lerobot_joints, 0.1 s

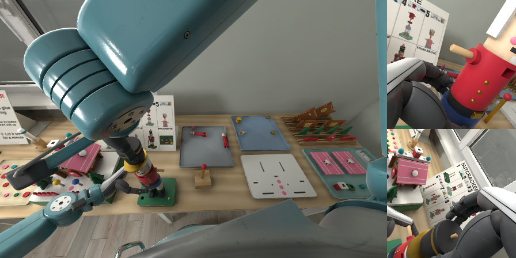R joints 146 0 -110 119 90 -52 99, 322 83 365, 0 -1 -100, 92 40 0, 59, tips 14 9 125, 24 84 125, 6 83 125. L joints 18 60 -55 115 135 -16 -17, 327 90 154, -26 -90 -35, -96 28 0, 61, tips 14 -8 125, 24 -83 126, 7 -84 126. Torso joints 418. Base. Head -16 48. Camera 111 -22 623, 64 -18 -74, -28 -96 0
{"right_j1.pos": 145.7, "right_j2.pos": -0.1, "right_j3.pos": -109.8, "right_j4.pos": 119.2, "right_j5.pos": 90.1, "right_j6.pos": -52.0, "right_j7.pos": 98.7, "right_grip.pos": 62, "right_thumb_x.pos": 14.2, "right_thumb_y.pos": 9.2, "right_thumb_z.pos": 124.5, "right_index_x.pos": 24.2, "right_index_y.pos": 84.0, "right_index_z.pos": 125.4, "right_middle_x.pos": 6.3, "right_middle_y.pos": 82.8, "right_middle_z.pos": 125.2, "left_j1.pos": 17.7, "left_j2.pos": 59.7, "left_j3.pos": -55.4, "left_j4.pos": 115.2, "left_j5.pos": 135.2, "left_j6.pos": -16.1, "left_j7.pos": -17.1, "left_grip.pos": 63, "left_thumb_x.pos": 14.4, "left_thumb_y.pos": -8.0, "left_thumb_z.pos": 124.6, "left_index_x.pos": 24.3, "left_index_y.pos": -83.4, "left_index_z.pos": 125.6, "left_middle_x.pos": 6.8, "left_middle_y.pos": -83.7, "left_middle_z.pos": 126.1, "t1.pos": 418.4, "forward.pos": 0.0, "left.pos": 0.0, "turn_left.pos": 0.0, "pan.pos": -16.0, "tilt.pos": 48.1}

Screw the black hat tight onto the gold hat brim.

{"right_j1.pos": 145.7, "right_j2.pos": -0.2, "right_j3.pos": -109.8, "right_j4.pos": 119.1, "right_j5.pos": 90.1, "right_j6.pos": -52.1, "right_j7.pos": 98.7, "right_grip.pos": 75, "right_thumb_x.pos": 15.2, "right_thumb_y.pos": 2.9, "right_thumb_z.pos": 124.6, "right_index_x.pos": 24.2, "right_index_y.pos": 89.8, "right_index_z.pos": 125.4, "right_middle_x.pos": 6.2, "right_middle_y.pos": 89.5, "right_middle_z.pos": 125.2, "left_j1.pos": 17.7, "left_j2.pos": 59.7, "left_j3.pos": -55.4, "left_j4.pos": 115.2, "left_j5.pos": 135.2, "left_j6.pos": -16.1, "left_j7.pos": -17.1, "left_grip.pos": 74, "left_thumb_x.pos": 14.9, "left_thumb_y.pos": -4.0, "left_thumb_z.pos": 124.5, "left_index_x.pos": 24.3, "left_index_y.pos": -89.6, "left_index_z.pos": 125.5, "left_middle_x.pos": 6.8, "left_middle_y.pos": -89.5, "left_middle_z.pos": 125.1, "t1.pos": 418.4, "forward.pos": 0.0, "left.pos": 0.0, "turn_left.pos": 0.0, "pan.pos": -15.9, "tilt.pos": 48.1}
